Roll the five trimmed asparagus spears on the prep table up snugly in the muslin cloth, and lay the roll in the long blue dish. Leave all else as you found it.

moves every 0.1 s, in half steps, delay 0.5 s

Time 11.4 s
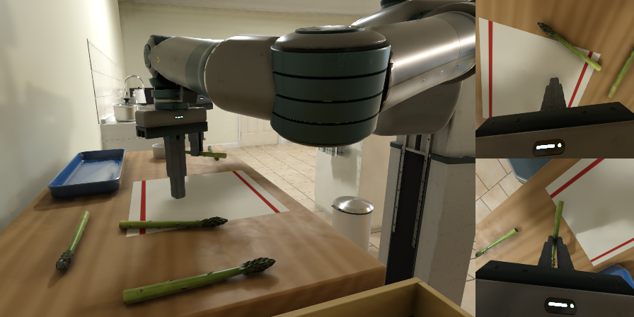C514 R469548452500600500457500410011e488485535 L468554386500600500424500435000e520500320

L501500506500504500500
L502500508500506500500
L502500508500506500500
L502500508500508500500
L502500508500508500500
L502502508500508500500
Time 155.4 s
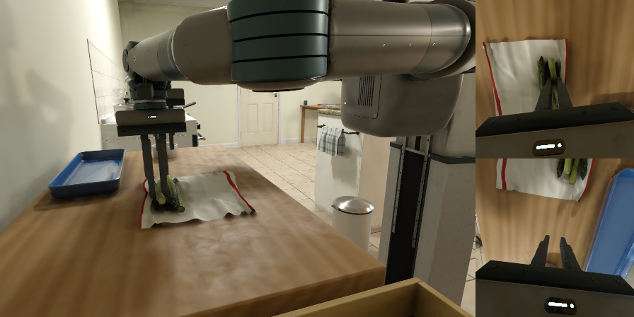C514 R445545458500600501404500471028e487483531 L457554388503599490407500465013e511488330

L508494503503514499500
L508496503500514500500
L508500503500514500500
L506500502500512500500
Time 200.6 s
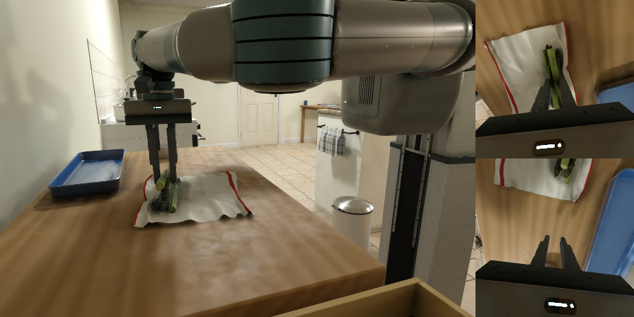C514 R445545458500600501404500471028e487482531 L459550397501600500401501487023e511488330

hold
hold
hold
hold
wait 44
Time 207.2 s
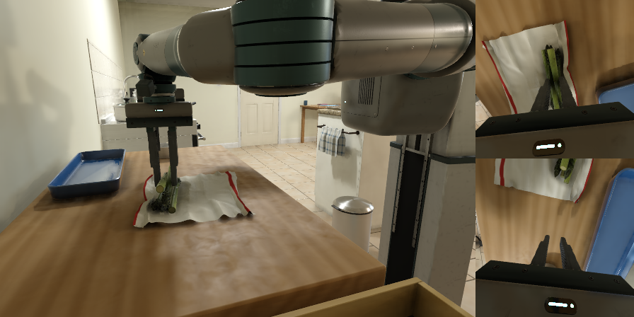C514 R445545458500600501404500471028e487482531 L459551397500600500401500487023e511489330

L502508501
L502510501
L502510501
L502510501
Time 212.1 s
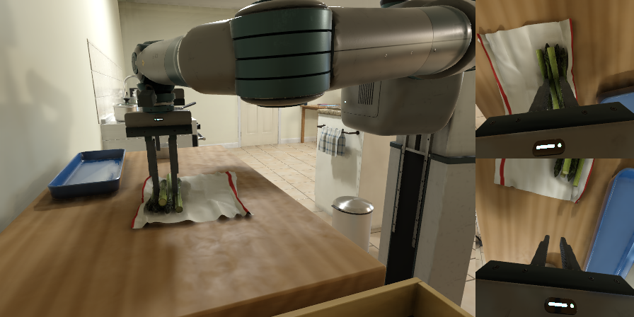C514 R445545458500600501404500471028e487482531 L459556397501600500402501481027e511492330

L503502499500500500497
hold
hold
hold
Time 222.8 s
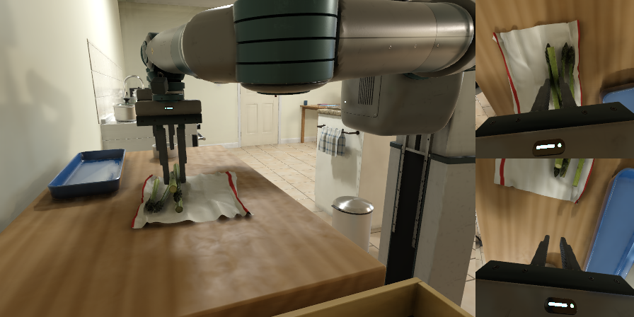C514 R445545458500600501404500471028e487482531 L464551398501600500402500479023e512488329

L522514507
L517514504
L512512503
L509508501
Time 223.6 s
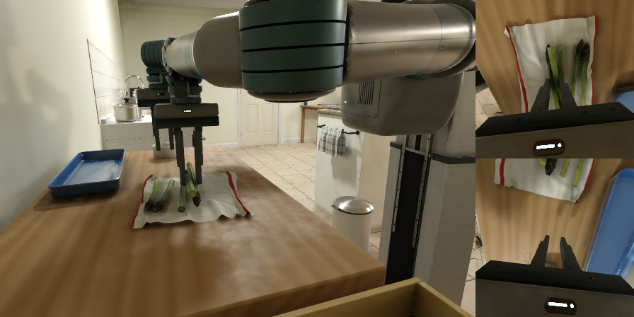C514 R445545458500600501404500471028e487482531 L472553401500600500403500477023e513490327

hold
hold
hold
L502502501500500500496
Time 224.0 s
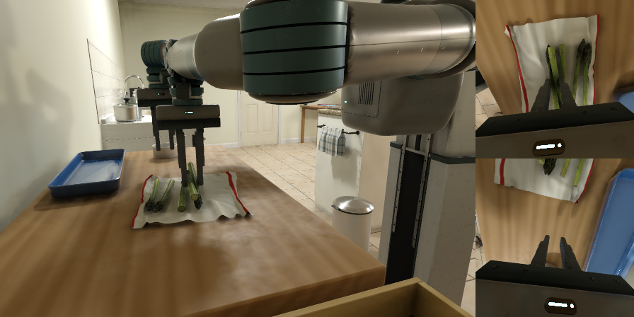C514 R445544458500600501404500471028e487482531 L473553401500600500403500477023e513491327

L503504502500500500509
L503506502
L503510502
L502512501
L502512501500500500509
L500512500
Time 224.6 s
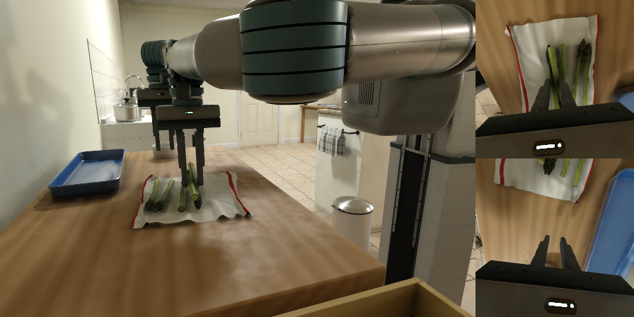C514 R445545458500600501404500471028e487482531 L473553401500600500403500477023e513491327

L500510500
L502506501
L502504501
L503504502
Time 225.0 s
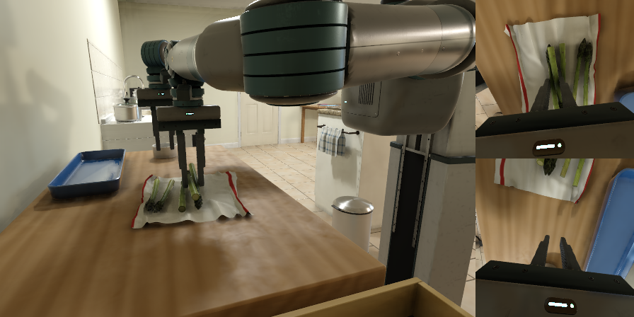C514 R445544458500600501404500471028e487482531 L473554401500600500403500477024e513491327

L502504501
hold
L503502499
L503500499
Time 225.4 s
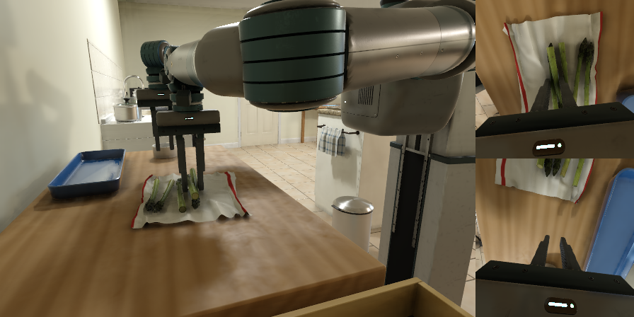C514 R445545458500600501404500471028e487482531 L473556401500600500403500477024e514493327

hold
hold
hold
hold
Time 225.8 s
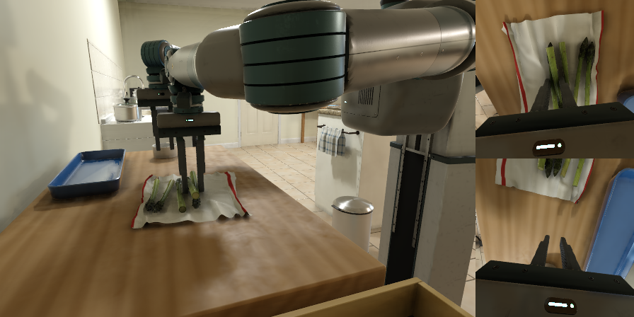C514 R445544458500600501404500471028e487482531 L473557401500600500403500477023e514493327

hold
L502500501500500500514
L502500501500500500504
L502498501500500500497
hold
L502498501500500500497
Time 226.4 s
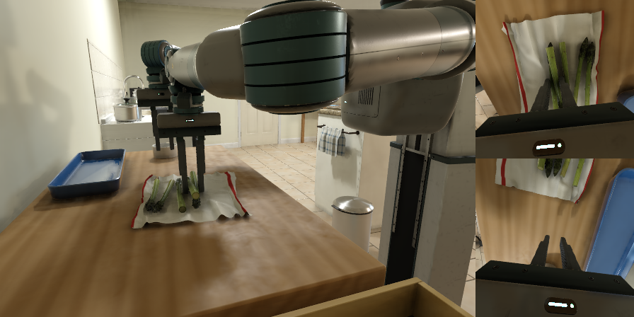C514 R445545458500600501404500471028e487482531 L473557401500600500403500477023e514493327

hold
hold
L503498499500500500497
hold
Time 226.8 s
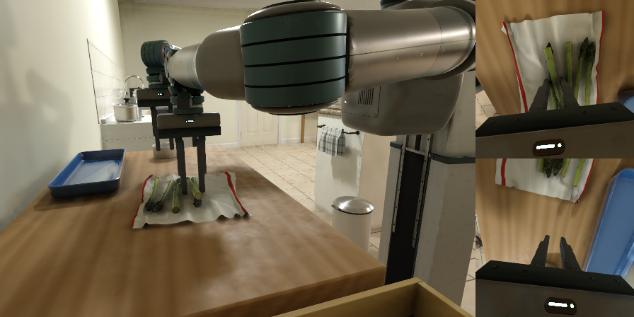C514 R445545458500600501404500471028e487482531 L473557401500600500403500477035e514493327

L503498499500500500497
hold
L502498501499500502505
hold
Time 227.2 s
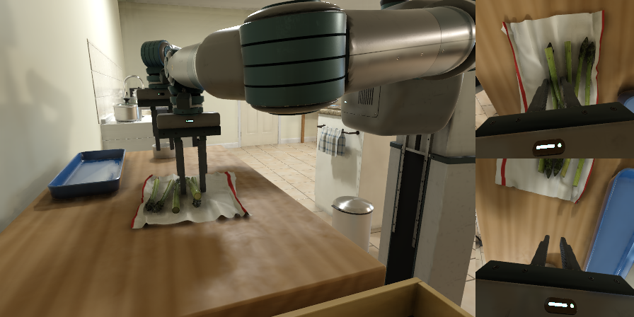C514 R445545458500600501404500471028e487482531 L473557401500600500403500477032e514493327

hold
hold
hold
hold
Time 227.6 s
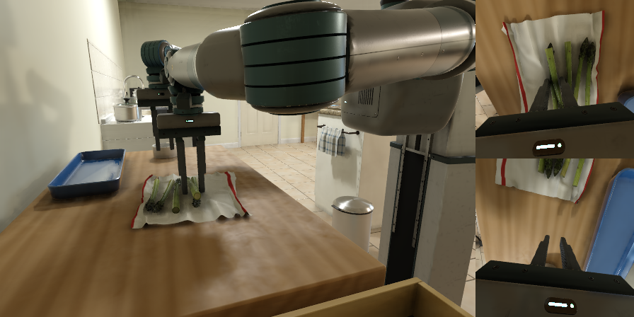C514 R445545458500600501404500471028e487482531 L473557401501600500403501477026e514493327

hold
hold
hold
hold
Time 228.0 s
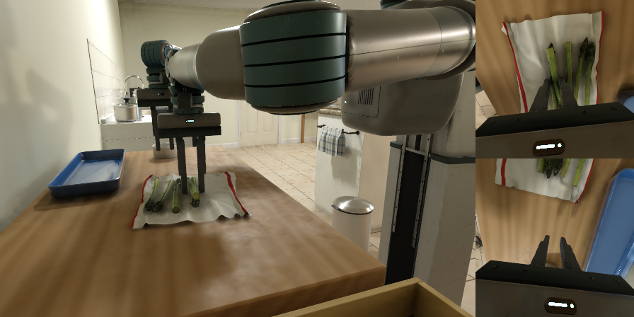C514 R445545458500600501404500471028e487482531 L473557401500600500403500477026e514493327

hold
L503494499
L504490498
L503486495
L504486493
L504486491
L505488489
L504492483
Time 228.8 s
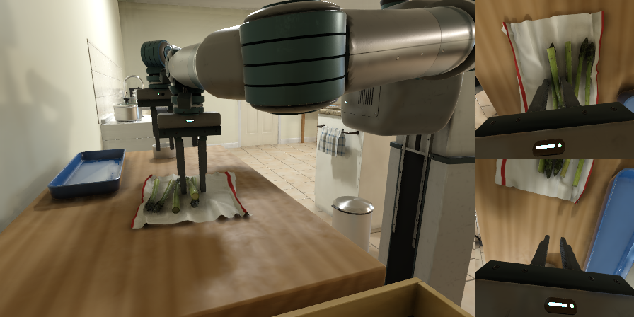C514 R445545458500600501404500471028e487482531 L473557401500600500403500477031e514493327

L506494477
L507496471
L507498471
L505498474
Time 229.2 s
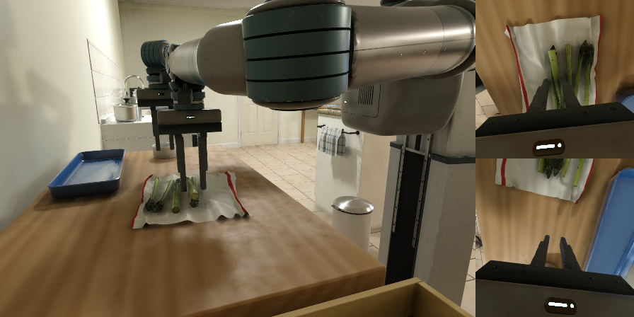C514 R445545458500600501404500471028e487482531 L473555400500600500403500477031e514492326

L501498481
L496498488
L492498490
L488498492
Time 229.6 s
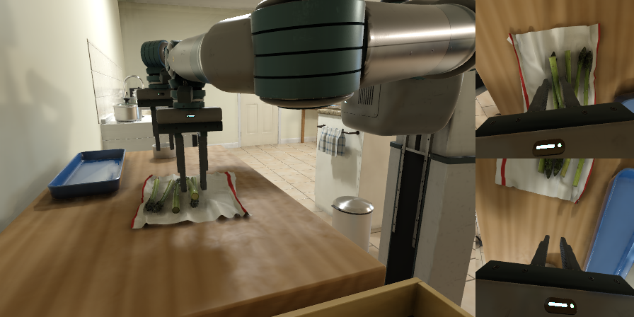C514 R445545458500600501404500471028e487482531 L474554396500600500403500477031e516492323

L487500494e496496507
L488500497e494492506
L491500496e496498507
L494498498e497502505
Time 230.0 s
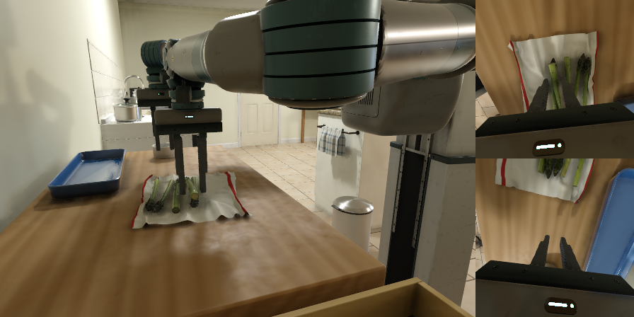C514 R445545458500600501404500471028e487482531 L474554393500600500403500477031e518492320

Le497500505
L502498501500500500500
L502498501
hold
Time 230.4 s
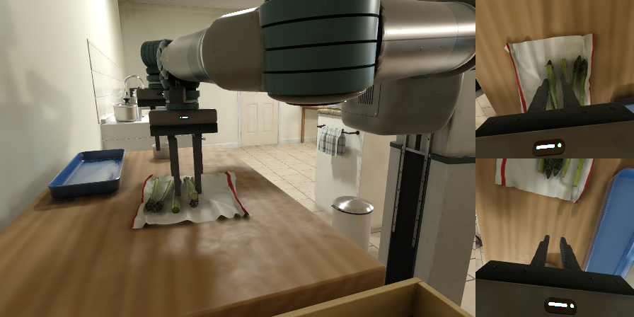C514 R445545458500600501404500471028e487482531 L472555391500600500403500477031e518491321

hold
hold
L503498502500500500497
L505500503
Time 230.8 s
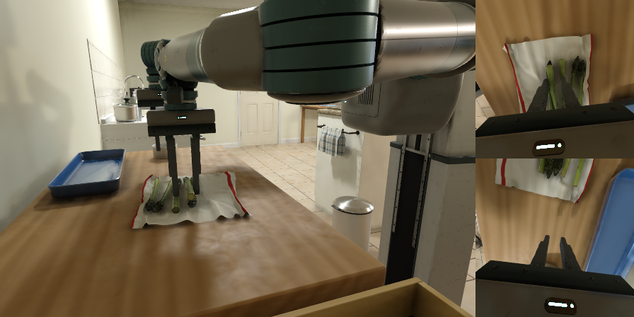C514 R445545458500600501404500471028e487482531 L471555391500600500403500477031e518490321

L508500503500500500497
L508498503
L508498503500500500497
L508498503
L508498503500500500497
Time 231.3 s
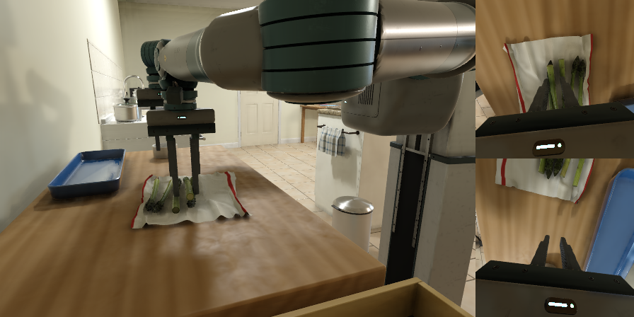C514 R445545458500600501404500471028e487482531 L471555391500600500403500477028e518490321

L508498503
L506498502500500500497
hold
hold
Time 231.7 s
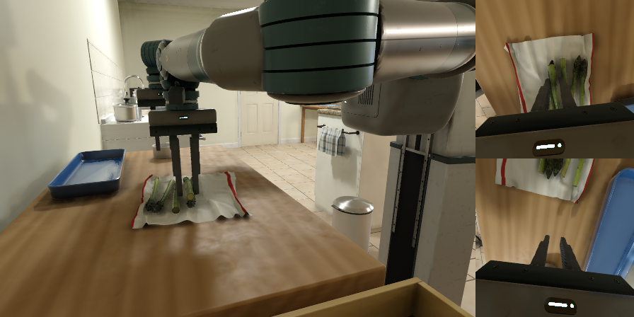C514 R445545458500600501404500471028e487482531 L472555392500600500403500477022e518491321

L503498502500500500497
L504498501
L504498501500500500497
hold
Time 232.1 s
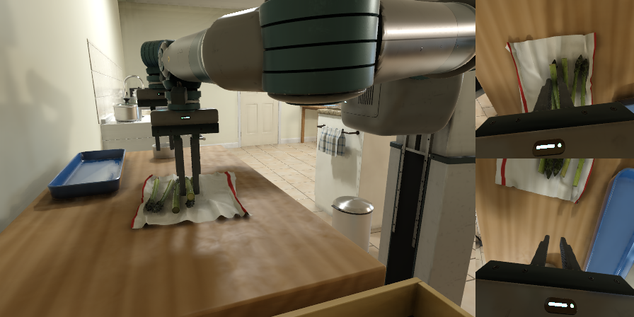C514 R445545458500600501404500471028e487482531 L473555392500600500403500477016e518491320

hold
L502498501500500500497
hold
hold
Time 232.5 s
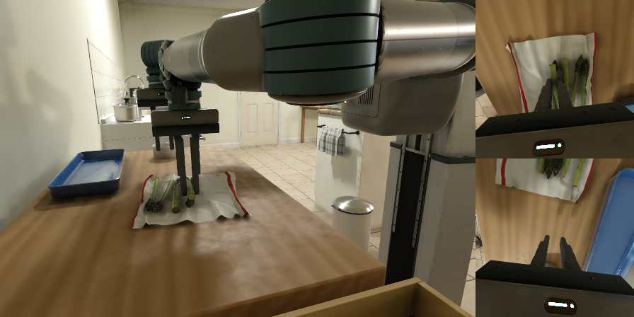C514 R445545458500600501404500471028e487482531 L473555392500600500403500477014e518491320

hold
L502496501
L502494501
L500492500
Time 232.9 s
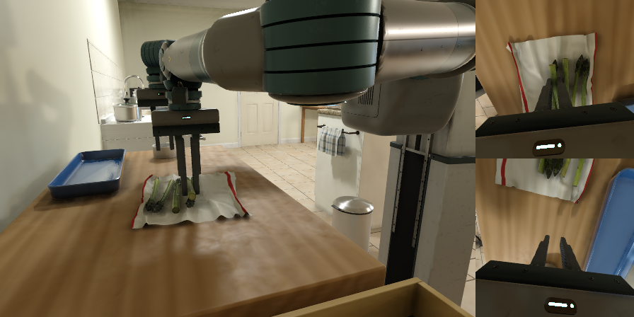C514 R445545458500600501404500471028e487482531 L473555392501600500403500477013e518491320

L500490500
L500492500
L498494499500502500500
L496496499500506500500
L491496499500508500500
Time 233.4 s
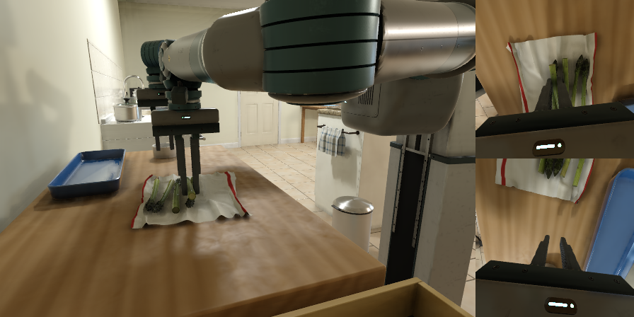C514 R445545458500600501404500471028e487482531 L473555392501600500403501477013e518491320

L488498499500510500500
L487498498499510502500
L491500499499508502500
L497500498
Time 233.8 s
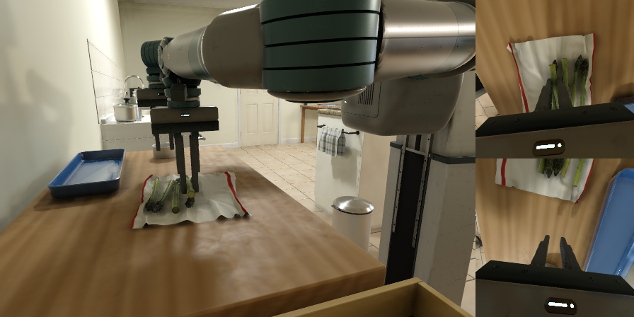C514 R445545458500600501404500471028e487482531 L473554392501600500403501477013e518490320

L498504499500502500500
L500506500500502500500
L502506501
L502504501
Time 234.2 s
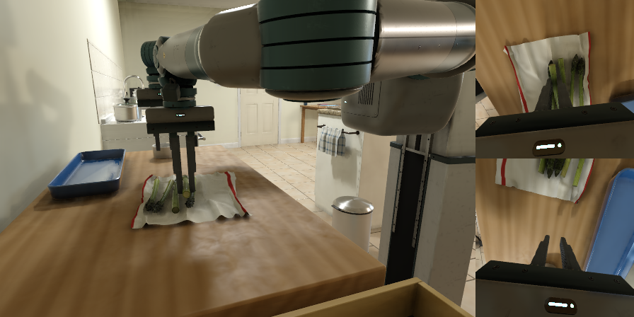C514 R445545458500600501404500471028e487482531 L471553391501600500402501482013e517490321

hold
hold
L502500501500500500504
hold
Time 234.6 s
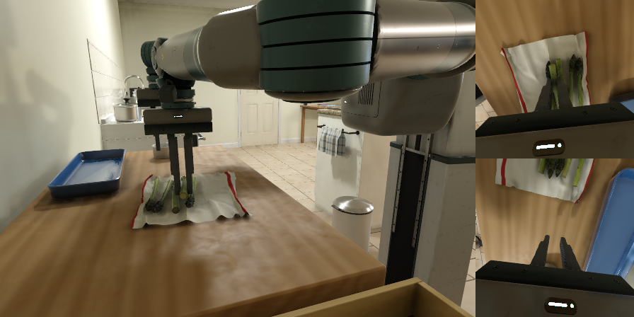C514 R445545458500600501404500471028e487482531 L470554391501600499401500485013e517490321

hold
hold
L503500502500500500505
hold
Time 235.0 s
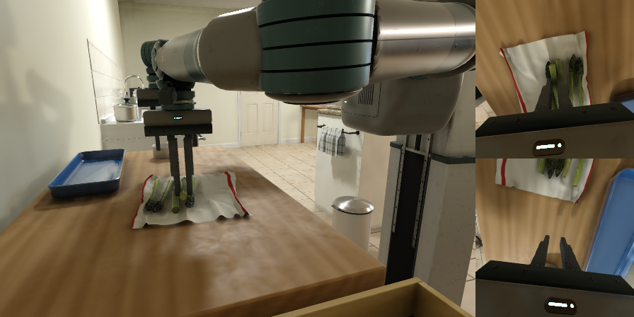C514 R445544458500600501404500471028e487482531 L470555391500600499401500485013e517491321

L503498502500500500504
L502496501
L502494501502500501504
L502492501
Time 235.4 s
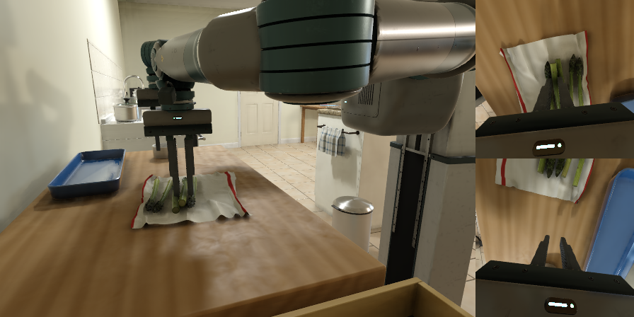C514 R445545458500600501404500471028e487482531 L470555391501600499401501485017e517491321

hold
hold
L502496501
hold
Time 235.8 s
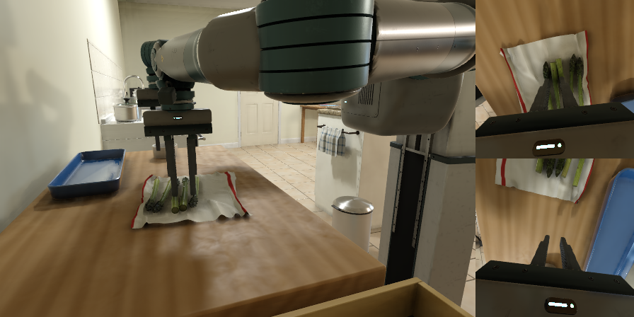C514 R445545458500600501404500471028e487482531 L470555391501600499401501485026e517491322

hold
hold
hold
L503498502
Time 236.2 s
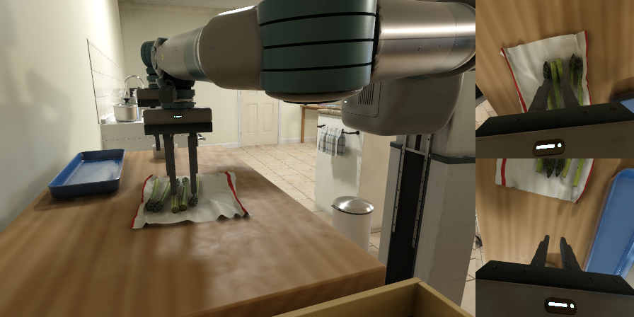C514 R445545458500600501404500471028e487482531 L470554391500600500401500485030e517490321

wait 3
L501498503500500500508
L501498506
L501496510
L503496514500502500512
L502496516
L502498516
L503500514
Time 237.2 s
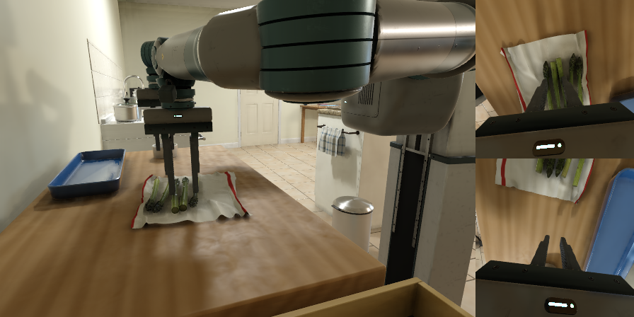C514 R445545458500600501404500471028e487482531 L470554391500600500401500485038e517490321

L503500514499500502510
L502500516
L502498516500502500500
L502498516500502500505
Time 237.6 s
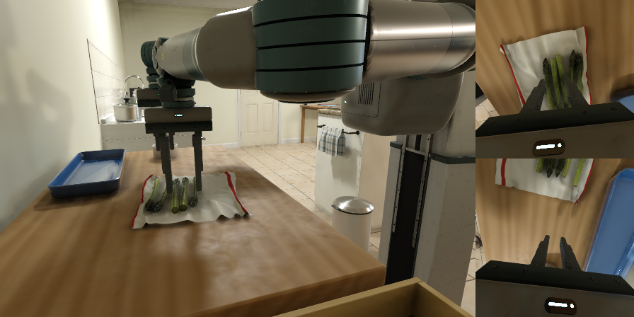C514 R445545458500600501404500471028e487482531 L470554394501600500401501486050e516490323

L500498514
L501498513
L501500510
L503504507
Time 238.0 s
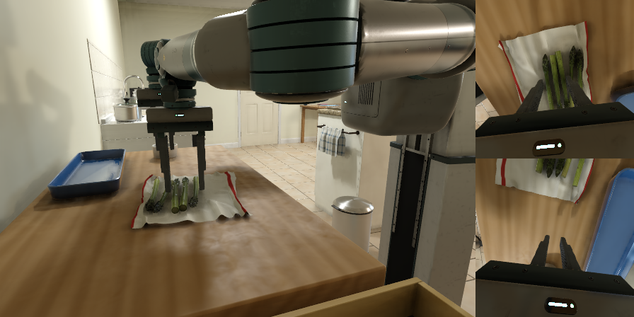C514 R445545458500600501404500471028e487482531 L470554396500600500401500486060e515490324

L502508504
L502510501
L502510501
L502510501
